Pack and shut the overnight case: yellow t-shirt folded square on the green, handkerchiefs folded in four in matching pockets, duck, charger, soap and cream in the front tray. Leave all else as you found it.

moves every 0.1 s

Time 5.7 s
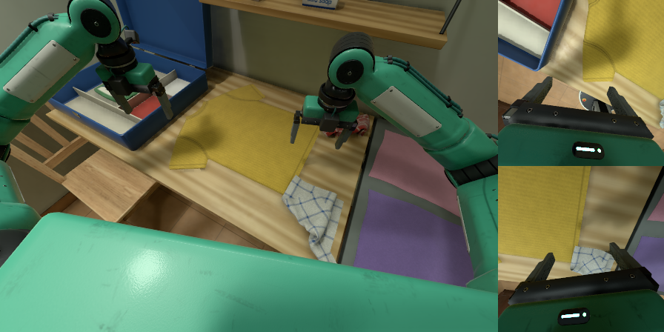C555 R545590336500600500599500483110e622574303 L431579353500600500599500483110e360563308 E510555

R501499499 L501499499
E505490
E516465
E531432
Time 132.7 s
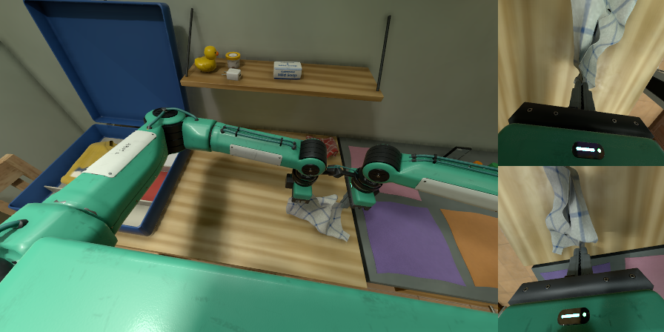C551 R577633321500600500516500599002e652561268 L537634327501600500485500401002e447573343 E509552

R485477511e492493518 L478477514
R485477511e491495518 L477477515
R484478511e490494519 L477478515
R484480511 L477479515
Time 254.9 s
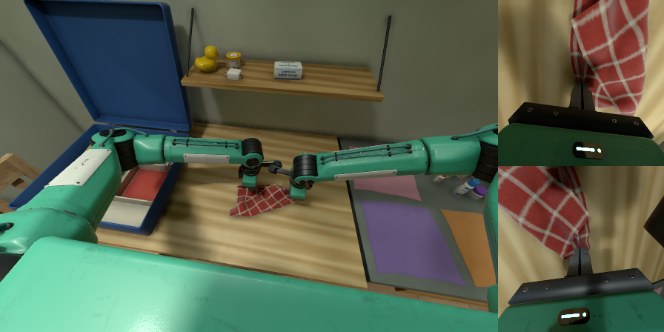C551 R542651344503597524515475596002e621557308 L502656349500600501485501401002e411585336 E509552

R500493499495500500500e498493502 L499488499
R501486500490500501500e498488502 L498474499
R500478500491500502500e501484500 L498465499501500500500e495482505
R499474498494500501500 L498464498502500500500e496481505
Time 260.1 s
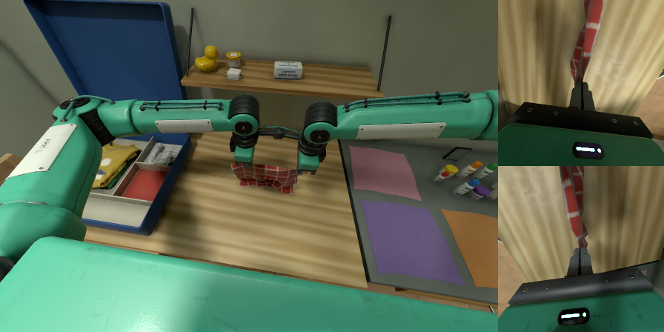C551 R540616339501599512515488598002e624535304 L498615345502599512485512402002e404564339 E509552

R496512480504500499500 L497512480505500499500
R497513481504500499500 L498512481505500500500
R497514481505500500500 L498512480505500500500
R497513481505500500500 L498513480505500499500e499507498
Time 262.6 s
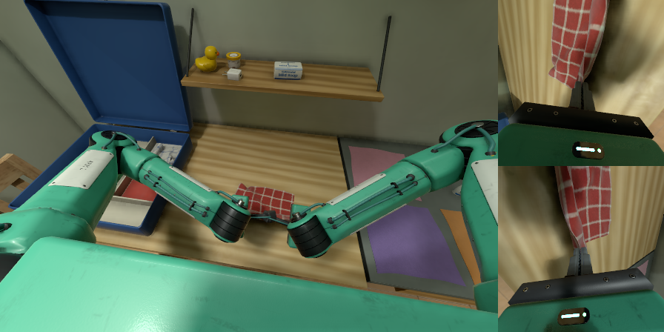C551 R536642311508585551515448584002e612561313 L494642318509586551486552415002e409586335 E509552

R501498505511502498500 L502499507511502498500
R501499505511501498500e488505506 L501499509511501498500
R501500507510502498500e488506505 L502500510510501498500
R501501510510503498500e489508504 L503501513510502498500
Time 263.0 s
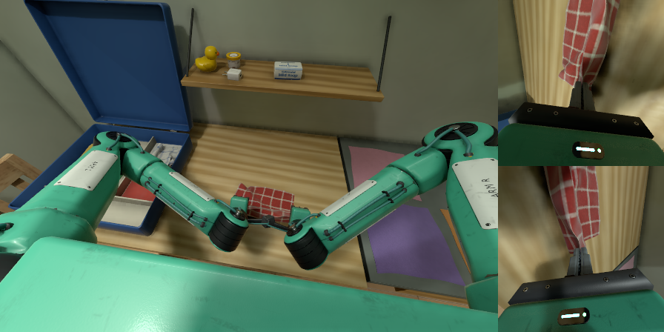C551 R536642314512576564515435575002e607564315 L495642322513576563486564425002e410586335 E509552

R503504512510503497500 L503503516510503498500
R503506514510502497500 L503505519510503498500
R503507515509502498500 L502507519509503498500e498496500
R502507514508502499500 L502509517508502499500
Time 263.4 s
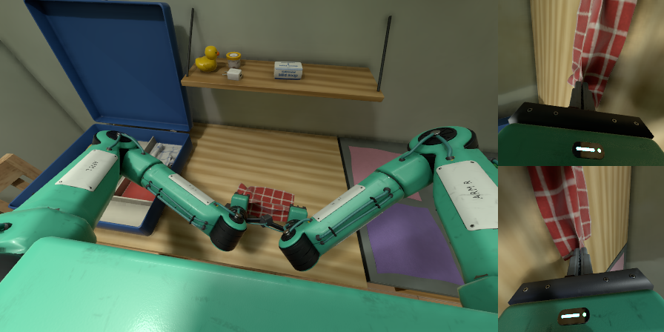C551 R538644320517566573515425564002e603568317 L497644330518566573485575435002e409585335 E509552

R501509513506501499500 L502509515506501499500
R501510510504501499500 L503509511504501499500
R501509506 L501509507
R501507502 L501507503
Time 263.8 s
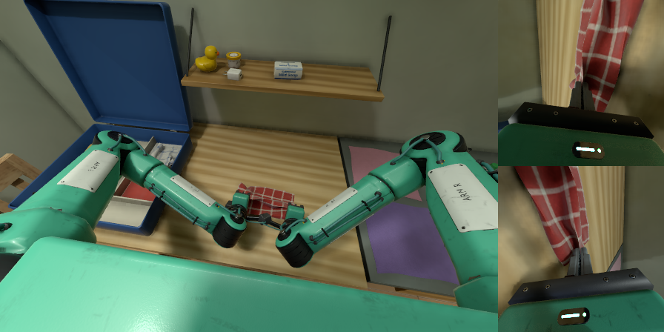C551 R538648325519561577515421559002e602571317 L498648336519561577485579440002e409586334 E509552

R500503500 L500503500
hold
L500500499
hold
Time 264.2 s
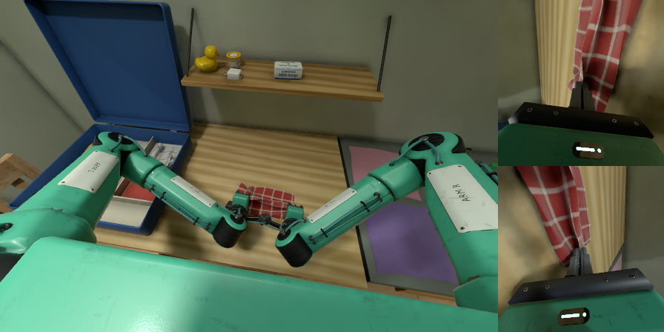C551 R538650325519561577515421559002e602572316 L498649336519561576485579440002e409587334 E509552

hold
hold
R500500499 L500499500
L501499506
R500501499500501500500 L502500512500501500500
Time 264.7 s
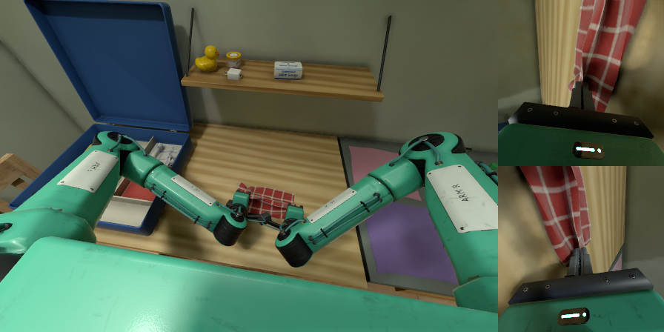C551 R538650326519561577515421559002e602572316 L498650338519561576485579440002e409586334 E509552

R500503499499501500500 L502503510499501500500
R500506499497501501500e500499500 L501507505497501501500e500495502
R500506499494500502500 L501507501494501501500
R500504499491500502500 L501505499491500502500
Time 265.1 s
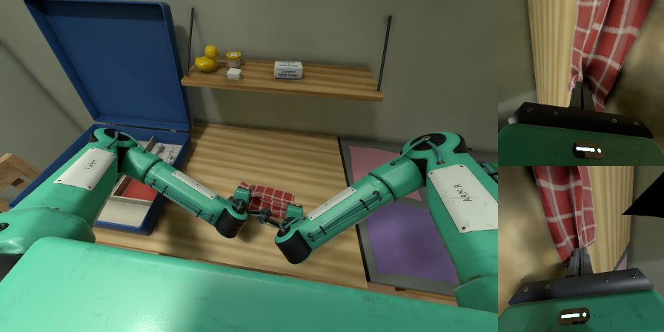C551 R538652325519567572517425564002e602572316 L498652340519567572483574435002e408584335 E509552

R500502499489500503500 L500502499489500503500
R500502500488500504500 L500501499489500503500
R501502501488500504500 L500501499488500503500
R501502500488500503500 L500500500488500503500
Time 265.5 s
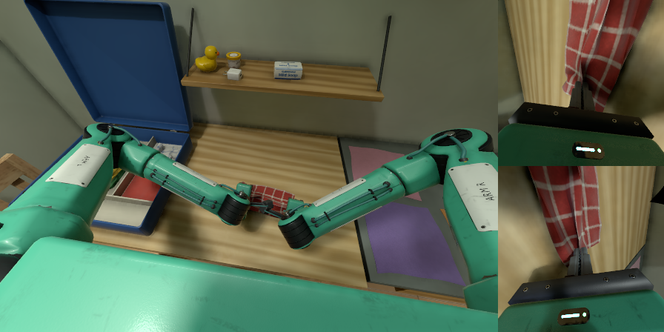C551 R538653326516578560521438576002e608567314 L498653340516579559480561424002e407581336 E509552

R500503500487500503500 L500500501487500503500
R500502501487500504500e511485496 L500501500487500504500e501486505
R501500500487500504500 L500501499488500504500
R501500500487500503500 L500500499488500503500
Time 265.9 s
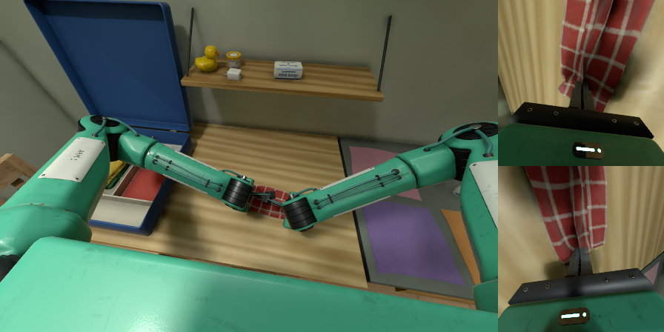C551 R538654326512588546523453585002e613562313 L498654341512588546478547415002e407576337 E509552

R500501500487500503500 L500500500487500503500
R499502500488500503500 L500501500487501503500
R499502500488499504500 L500502500488501503500
R499501500488500504500 L500501500488500503500
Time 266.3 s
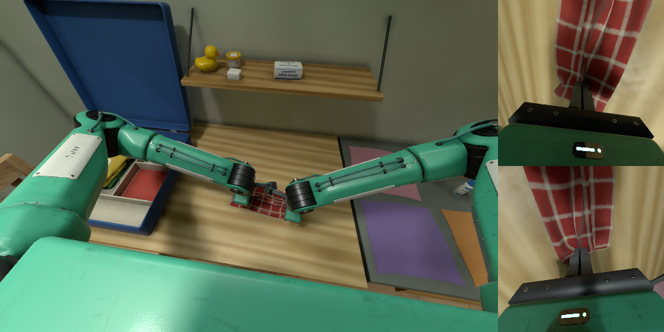C551 R538655327506596526525473593002e616558311 L498655341508596526475527407002e407572338 E509552

R500502500487500504500 L501500499487500503500
R500502500487500503500 L501500499487500503500
R500502500488500503500 L500501500488500504500
R500501500489500503500 L499501500489500503500
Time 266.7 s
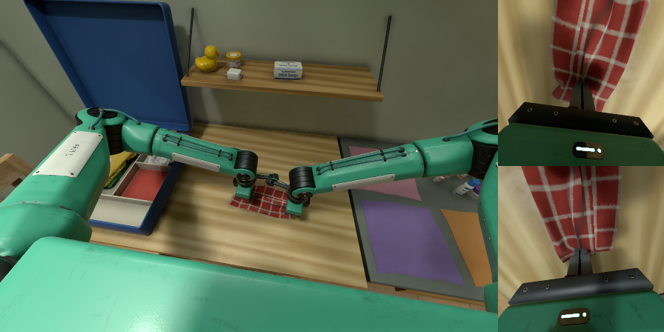C551 R538655327502599510526490596002e618557310 L499655341503599510475510404002e409571339 E509552

R500501500493500502500e500499500 L500500499493500502500
hold
hold
hold
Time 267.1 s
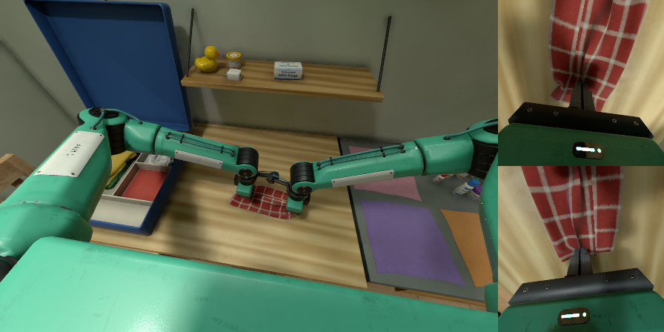C551 R538656327500600504526496596002e618556310 L499656341501600504475504403002e410571339 E509552

hold
hold
L499500500
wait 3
R501501498499500500500 L499500499499500500500
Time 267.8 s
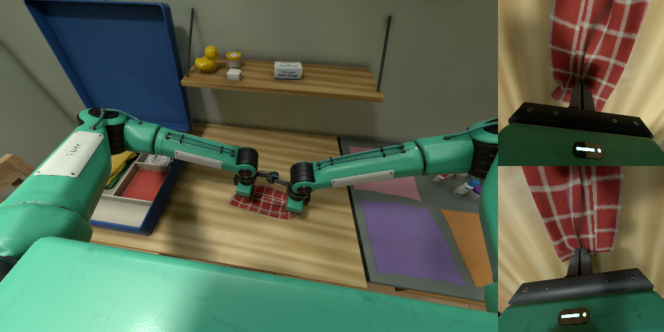C551 R538656327500600504526496597002e618556310 L498656341501600504475504403002e410571339 E509552

R501502498499500500515 L499501500499500500515
R501502499500500500506 L500501500499500500505
R501501499500500500493 L500501500500500500504
R501501500 L500501501
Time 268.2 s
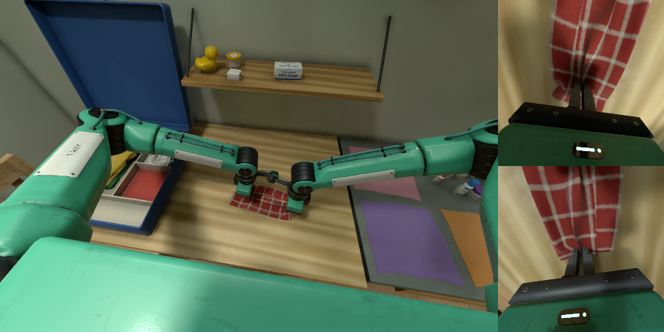C551 R538656327500600503526497597008e619557310 L498656341501600503474503403004e410571339 E509552

R501501501500500499506 L500501502500500500510
R502501502 L500501502
R502501502500500499505 L501501502500500500505
R502501503 L501501503
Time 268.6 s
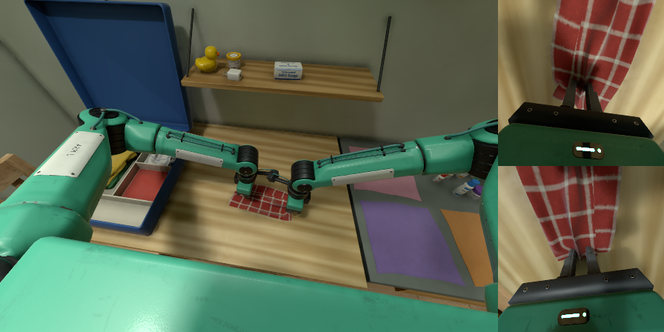C551 R539656328500600503526498597019e618556310 L499656343501600502474503403019e410571339 E509552

R502501504501500500505 L501501503500500500504
R502501504 L501501504
R501501503500500499505 L500501503501500500505
R501501504500500499500 L501501503
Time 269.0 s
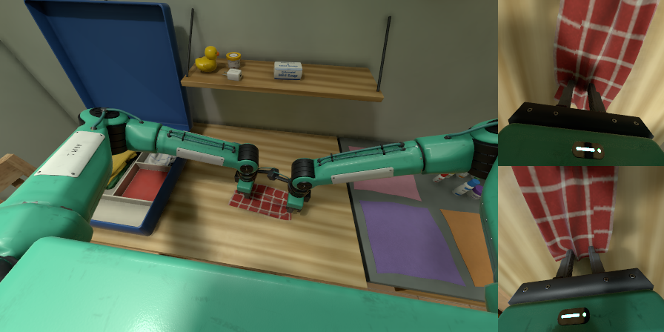C551 R539656330500600502526498597030e618556310 L499656344501600502474503403028e410571340 E509552

R502502504501500499504 L501501503501500500504
R502502504 L501501504e504497502
R502502503501500500505 L501501504500499500505e504497502
R502502503 L501501503e503500501
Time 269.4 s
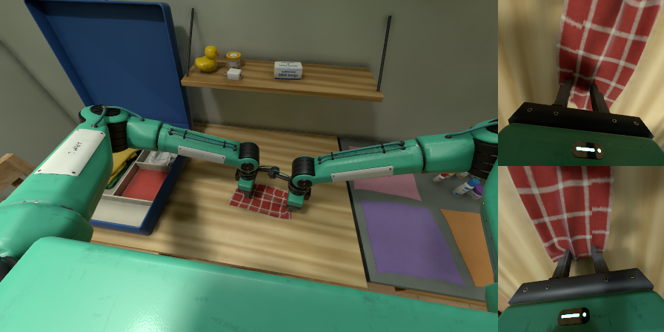C551 R539655331500600503526497597039e619556310 L500656346501600502475502403037e411570340 E509552

R502502502500500499505 L501501502501500500505e502502500
hold
R501502500
L500501500
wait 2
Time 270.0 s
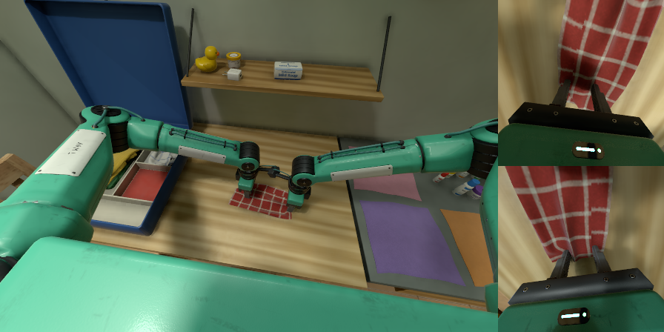C551 R540656332500600502526498597044e618556310 L500656346501600503475503403042e412570340 E509552

R501501500
R501499500 L500498500
R501495500 L499494500
R500490499 L499489500
R499486498 L500485499500500500500
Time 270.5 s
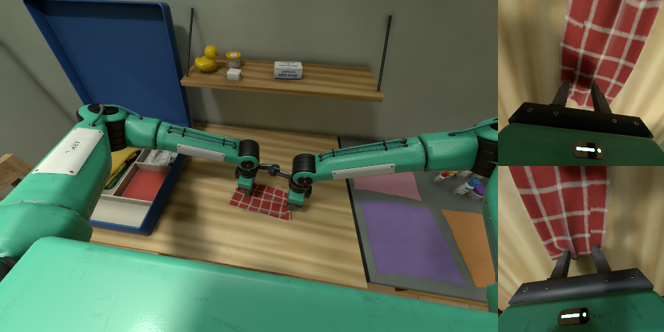C551 R540653332500600503526497597044e619555309 L499653346501600503475503403042e411569340 E509552

R499486498e501491500 L500485499
R500488499e499490501 L500488499
R500492499e500495500 L500493499
Re500499500
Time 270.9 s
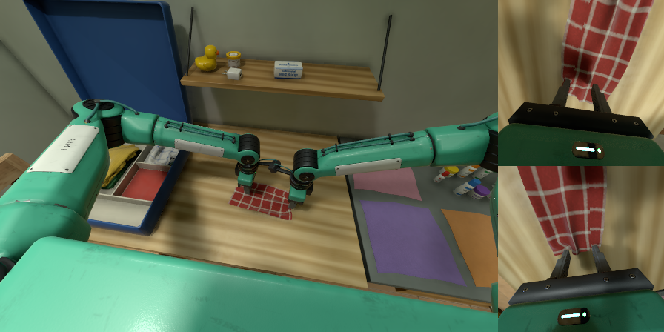C551 R540648332500600503526497597044e619551309 L500648346501600503475503403042e410566340 E509552

hold
hold
hold
hold
R499501498 L504500497500501500500
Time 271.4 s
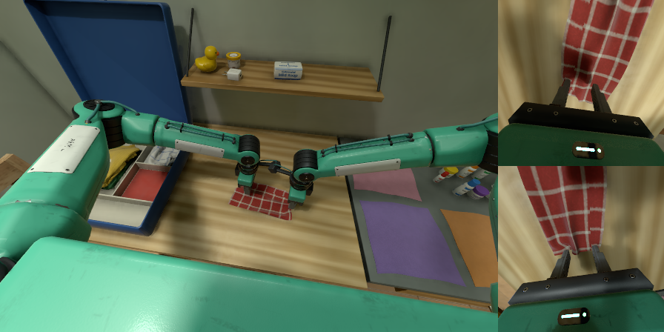C551 R540649332501600503526497597044e619551309 L500649346501600503475503403042e410567340 E509552

R498502497500499500494 L508502494499502500500
R498503496499499501500 L510503493499502500500
R498503497 L510504493499502500500
R498503497499499500500 L508504494499502501500
